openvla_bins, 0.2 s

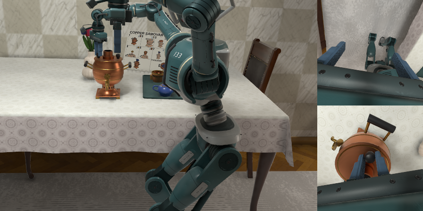R -332 -288 1882, -5 93 37, -65 -31 69, 25. L -135 -200 1128, -5 93 37, -10 -37 92, 110. Base. Camera 1466, 5 -93 -37

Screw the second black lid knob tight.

128 128 127 126 174 146 51 128 128 128 128 128 128 255 128 128 128
